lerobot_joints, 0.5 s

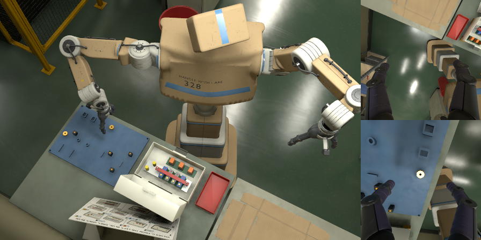R joints 92 101 -124 130 -65 -20 -51, 142 -474 86, 0 0 -100, -97 24 0, 107, tips 0 -62 147, 0 61 147. L joints 155 3 142 69 85 76 -42, 378 372 517, 0 0 -100, 0 -100 0, 126, tips 0 75 146, 0 -74 147. Torso joints 651. Base. Camera 882 -37 1718, -43 -5 -90, -8 100 -1
{"right_j1.pos": 92.1, "right_j2.pos": 101.0, "right_j3.pos": -123.8, "right_j4.pos": 130.0, "right_j5.pos": -65.0, "right_j6.pos": -20.3, "right_j7.pos": -51.5, "right_grip.pos": 85, "right_thumb_x.pos": 0.0, "right_thumb_y.pos": -62.0, "right_thumb_z.pos": 146.6, "right_index_x.pos": 0.0, "right_index_y.pos": 61.3, "right_index_z.pos": 147.4, "left_j1.pos": 154.6, "left_j2.pos": 2.9, "left_j3.pos": 141.7, "left_j4.pos": 69.2, "left_j5.pos": 84.7, "left_j6.pos": 76.5, "left_j7.pos": -41.8, "left_grip.pos": 100, "left_thumb_x.pos": 0.0, "left_thumb_y.pos": 74.5, "left_thumb_z.pos": 146.0, "left_index_x.pos": 0.0, "left_index_y.pos": -74.1, "left_index_z.pos": 146.5, "t1.pos": 650.5, "forward.pos": 0.0, "left.pos": 0.0, "turn_left.pos": 0.0}

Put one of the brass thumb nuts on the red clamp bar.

{"right_j1.pos": 92.1, "right_j2.pos": 101.0, "right_j3.pos": -123.8, "right_j4.pos": 130.0, "right_j5.pos": -65.0, "right_j6.pos": -20.3, "right_j7.pos": -51.5, "right_grip.pos": 100, "right_thumb_x.pos": 0.0, "right_thumb_y.pos": -74.0, "right_thumb_z.pos": 145.9, "right_index_x.pos": 0.0, "right_index_y.pos": 73.5, "right_index_z.pos": 146.9, "left_j1.pos": 154.6, "left_j2.pos": 2.9, "left_j3.pos": 141.7, "left_j4.pos": 69.2, "left_j5.pos": 84.7, "left_j6.pos": 76.5, "left_j7.pos": -41.8, "left_grip.pos": 100, "left_thumb_x.pos": 0.0, "left_thumb_y.pos": 74.5, "left_thumb_z.pos": 146.0, "left_index_x.pos": 0.0, "left_index_y.pos": -74.1, "left_index_z.pos": 146.5, "t1.pos": 650.6, "forward.pos": 0.0, "left.pos": 0.0, "turn_left.pos": 0.0}
